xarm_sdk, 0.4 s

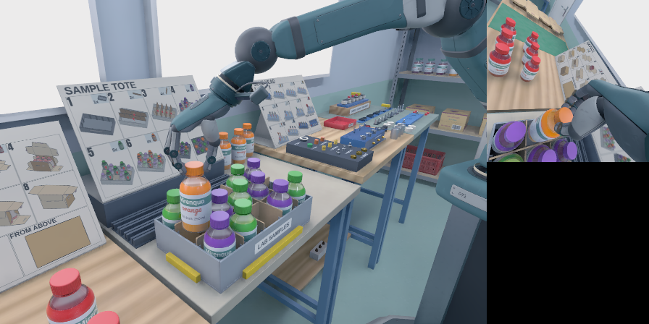R 735 -212 193, 0 0 -100, 95 -32 0, 28, tips 16 25 124, 22 68 126, 4 68 125. Base. Camera 888 293 412, -42 -83 -37, -90 44 3
arm.set_servo_cartesian([735.2, -212.2, 192.9, 179.9, 0.1, 71.4])
arm.set_gripper_position(245)
arm.move_thumb(15.5, 24.9, 124.2)
arm.move_index(22.2, 67.6, 125.7)
arm.move_middle(3.8, 67.6, 125.2)
base.move(0.0, 0.0, 0.0)

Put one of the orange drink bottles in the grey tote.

arm.set_servo_cartesian([735.0, -212.9, 183.5, 179.9, 0.0, 71.4])
arm.set_gripper_position(117)
arm.move_thumb(17.8, 46.4, 118.3)
arm.move_index(20.9, 52.9, 121.5)
arm.move_middle(4.2, 61.1, 123.1)
